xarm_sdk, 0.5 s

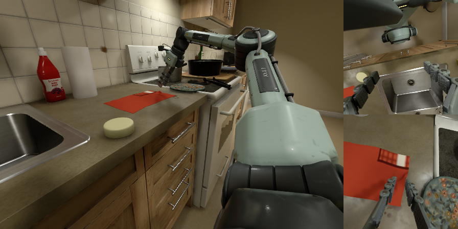R 575 -698 972, 50 -1 -87, -3 -100 -1, 27. L 334 -8 1147, 0 0 -100, 0 100 0, 116. Camera 119 -78 1118, 50 -77 -39, -84 -55 0
right.set_servo_cartesian([574.9, -697.8, 972.3, -179.6, -29.7, -2.1])
right.set_gripper_position(195)
left.set_servo_cartesian([333.7, -7.6, 1146.8, -179.9, 0.1, -179.9])
left.set_gripper_position(850)

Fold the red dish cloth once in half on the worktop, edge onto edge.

right.set_servo_cartesian([575.0, -697.9, 972.2, -180.1, -30.0, -2.3])
right.set_gripper_position(185)
left.set_servo_cartesian([333.6, -7.6, 1146.8, -179.9, 0.0, -179.9])
